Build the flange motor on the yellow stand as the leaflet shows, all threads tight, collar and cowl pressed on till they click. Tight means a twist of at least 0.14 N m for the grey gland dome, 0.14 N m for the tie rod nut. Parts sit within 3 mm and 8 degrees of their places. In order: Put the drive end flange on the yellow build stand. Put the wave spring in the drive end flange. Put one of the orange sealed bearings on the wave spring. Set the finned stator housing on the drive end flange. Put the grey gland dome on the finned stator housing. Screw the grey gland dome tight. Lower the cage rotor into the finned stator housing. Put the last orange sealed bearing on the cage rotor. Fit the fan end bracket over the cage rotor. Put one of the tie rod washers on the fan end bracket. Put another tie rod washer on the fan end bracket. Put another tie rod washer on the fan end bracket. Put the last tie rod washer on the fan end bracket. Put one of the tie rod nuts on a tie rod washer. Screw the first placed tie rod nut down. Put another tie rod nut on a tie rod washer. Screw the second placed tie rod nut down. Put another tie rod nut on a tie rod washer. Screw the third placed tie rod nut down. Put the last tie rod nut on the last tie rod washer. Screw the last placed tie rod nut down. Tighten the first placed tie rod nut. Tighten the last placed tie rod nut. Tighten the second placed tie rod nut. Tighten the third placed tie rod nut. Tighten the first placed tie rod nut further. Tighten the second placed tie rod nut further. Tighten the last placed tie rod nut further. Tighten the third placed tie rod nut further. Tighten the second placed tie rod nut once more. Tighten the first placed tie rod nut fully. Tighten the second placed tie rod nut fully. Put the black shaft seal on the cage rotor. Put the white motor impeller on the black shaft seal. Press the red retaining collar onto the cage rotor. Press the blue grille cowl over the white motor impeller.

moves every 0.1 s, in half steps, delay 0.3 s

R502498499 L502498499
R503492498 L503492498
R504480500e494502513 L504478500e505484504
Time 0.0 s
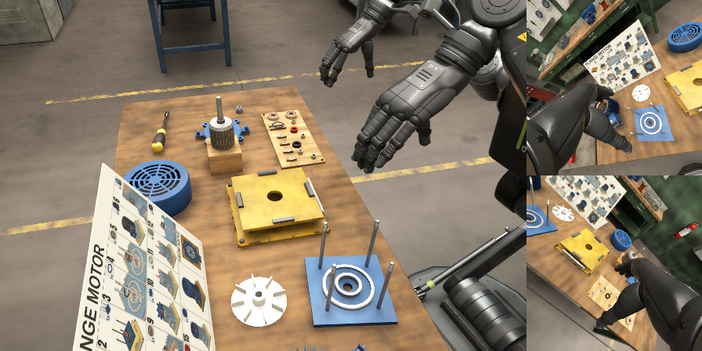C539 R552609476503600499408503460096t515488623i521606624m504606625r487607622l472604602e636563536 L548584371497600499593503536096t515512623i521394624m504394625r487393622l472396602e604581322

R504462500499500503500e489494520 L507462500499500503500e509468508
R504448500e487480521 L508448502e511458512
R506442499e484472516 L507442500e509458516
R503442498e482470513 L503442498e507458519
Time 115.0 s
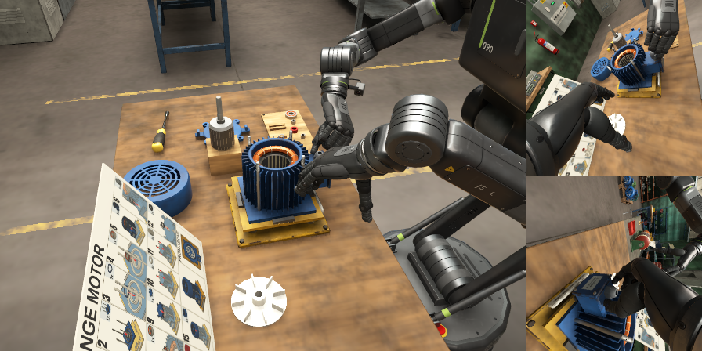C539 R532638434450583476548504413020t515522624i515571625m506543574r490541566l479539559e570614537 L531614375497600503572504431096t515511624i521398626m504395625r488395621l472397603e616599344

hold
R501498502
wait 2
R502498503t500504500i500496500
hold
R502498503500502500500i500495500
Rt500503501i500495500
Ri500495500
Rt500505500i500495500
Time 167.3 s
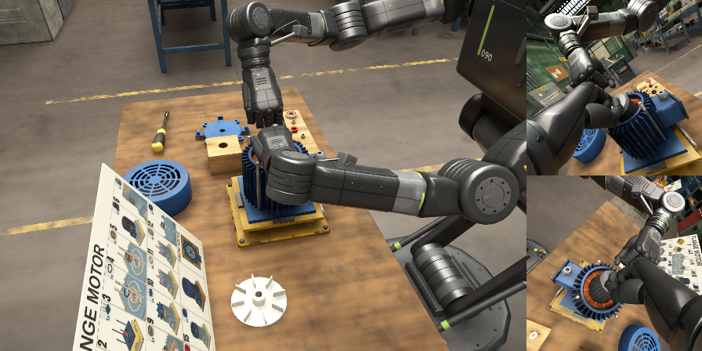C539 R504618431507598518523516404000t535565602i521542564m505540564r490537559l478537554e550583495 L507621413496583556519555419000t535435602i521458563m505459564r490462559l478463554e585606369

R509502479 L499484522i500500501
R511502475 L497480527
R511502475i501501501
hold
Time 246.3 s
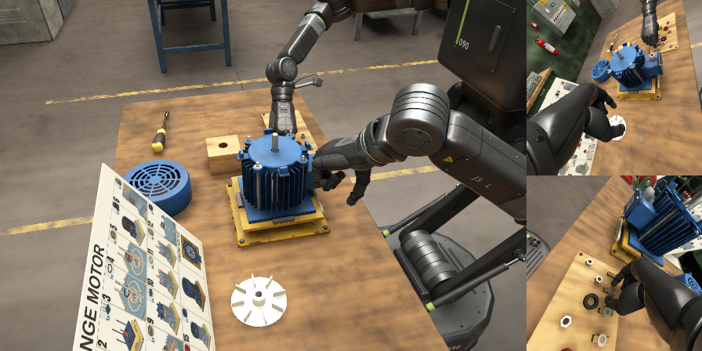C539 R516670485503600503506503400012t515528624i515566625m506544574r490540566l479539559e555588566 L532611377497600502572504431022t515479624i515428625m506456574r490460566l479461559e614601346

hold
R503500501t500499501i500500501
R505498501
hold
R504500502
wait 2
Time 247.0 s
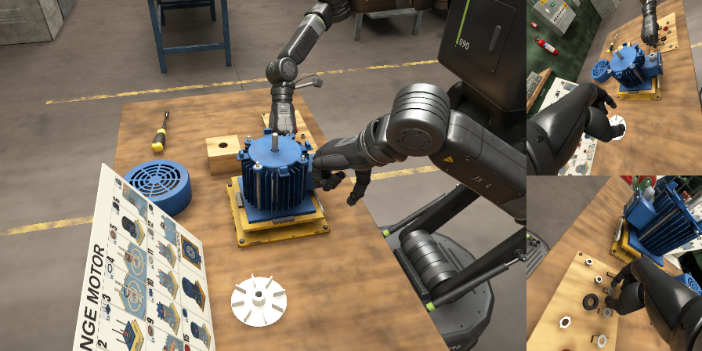C539 R517669484502600503506503400013t515527625i515566626m506544574r490540566l479539559e555589566 L532611377497600502572504431022t515479624i515428625m506456574r490460566l479461559e614601346

Rt500500499
hold
Ri499501499
hold
Rt500502501i500496500
Rt500504500
hold
Rt500505500i501493500
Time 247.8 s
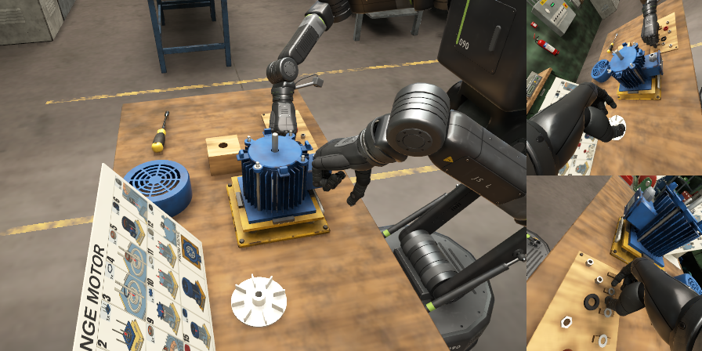C539 R517670484502600503506502400013t515527624i515566625m506544574r490540566l479539559e555589566 L532611377497600502572504431022t515479624i515428625m506456574r490460566l479461559e614601346

Rt500504500
Rt500504500
Rt500503499i501493498
Rt500505498i501491497m500500497r500500497l500501498
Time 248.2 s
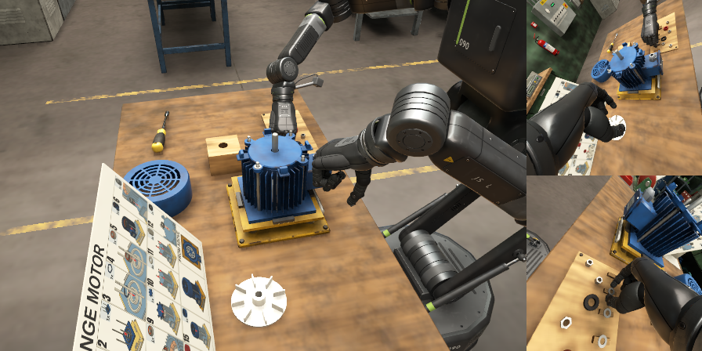C539 R517669484502600502506502400006t515532624i515562626m506544574r490540566l479539559e555589566 L532611376497600502572504431022t515479624i515428625m506456574r490460566l479461559e614601346

Rl501500497
Rt501507498i501493498m500500497r500500497l501500497
Rm500500497r500500497l501500498
Rt501506499m500500497l500500498
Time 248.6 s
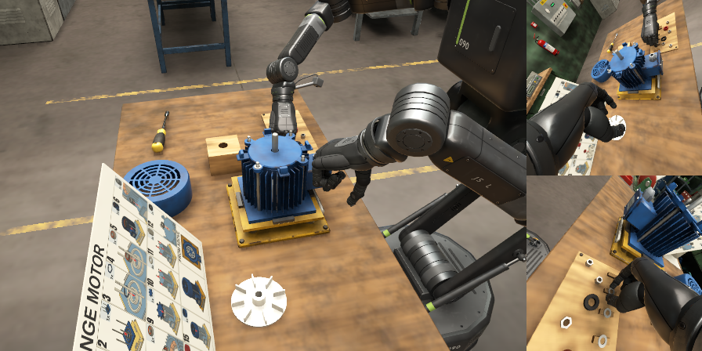C539 R517670484502600503506502400003t515533624i516559626m506544572r490540564l479540558e555589566 L532611377497600502572504431022t515479624i515428625m506456574r490460566l479461559e614601346

Rm500500497r500501498l500501498
hold
hold
R501488502m500500498r500501498l500500499
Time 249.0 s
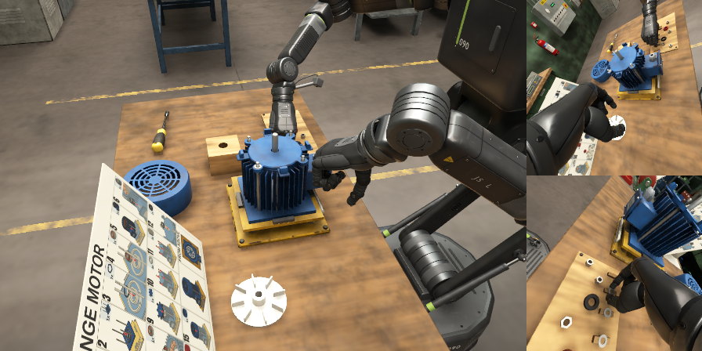C539 R517670484502600503506502400003t515533624i516559626m506544569r490540561l479540555e555589566 L532611377497600502572504431022t515479624i515428625m506456574r490460566l479461559e614601346

R501476502
R499468498
R501470497
R502480499
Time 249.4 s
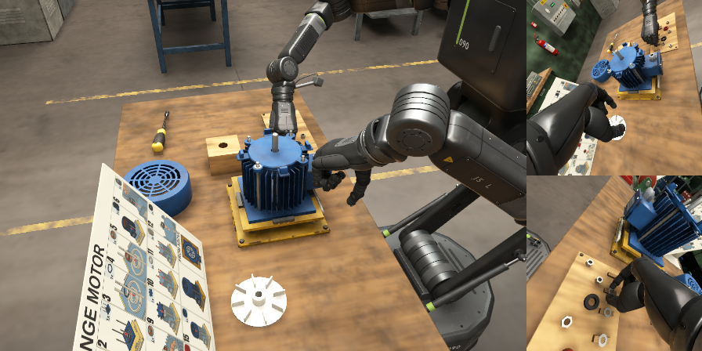C539 R517668485503600503506503400003t515533624i516558626m506544567r490541559l479540554e555588566 L532611377497600502572504431022t515479624i515428625m506456574r490460566l479461559e614601346

hold
hold
R501474502e498480504
R501446502
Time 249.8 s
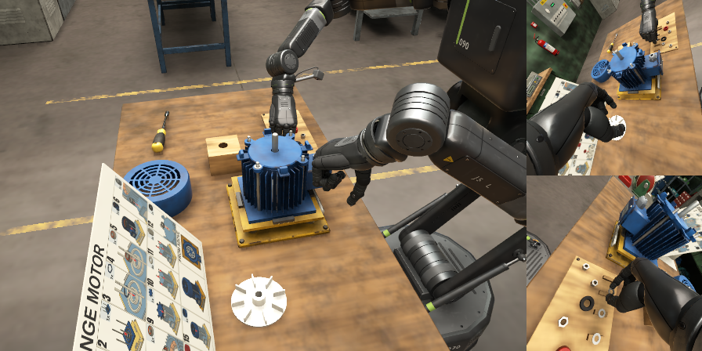C539 R517664484502600503506503400003t515533624i516558626m506544566r490542559l479540554e555586567 L532611377497600502572504431022t515479624i515428625m506456574r490460566l479461559e614601346

R499408503
R497384502
R486372483e493444500
R478374457e478444474
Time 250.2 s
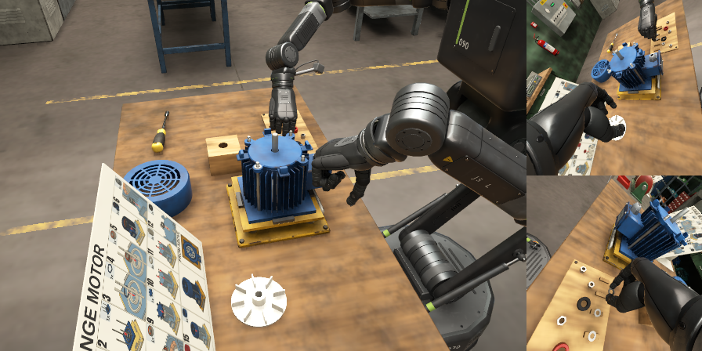C539 R517654484502600503506503400003t515533624i516558626m506544566r490542559l479540554e556580569 L532611377497600502572504431022t515479624i515428625m506456574r490460566l479461559e614601346

R464390429e462452441
R452410408t502507498i501495499e453462414
R442432395e449476391
R441450398e457484386
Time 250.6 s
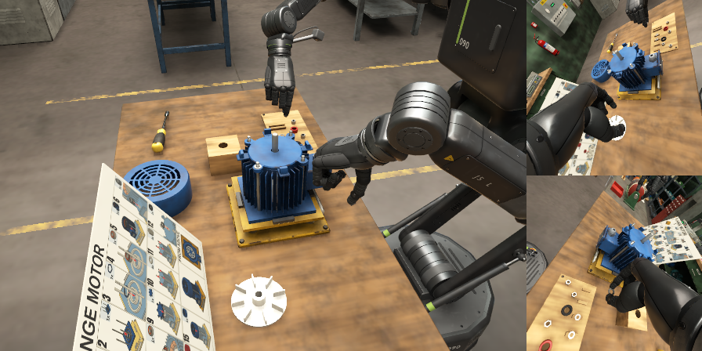C539 R513632479502600502506502400003t515533624i516558626m506544566r490542559l479540554e554572568 L532611377497600502572504431022t515479624i515428625m506456574r490460566l479461559e614600346

R449468412e471492397
R457476430e482494413
R465484439t501505499e487498417
R465486439m500500501r500500501
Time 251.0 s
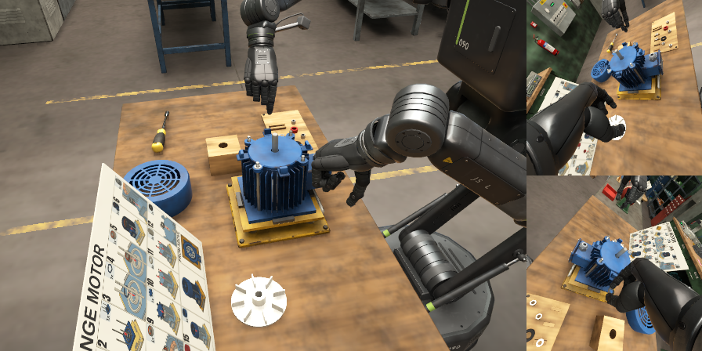C539 R501619458503600503506503400003t516534624i516559626m506544566r490542559l479540554e544566547 L532611376497600502572504431022t515479624i515428625m506456574r490460566l479461559e614601346

R467496438t500505499
R473514444l500500501
R485530465t500504499i500495499m500500501
R495536487r500500501
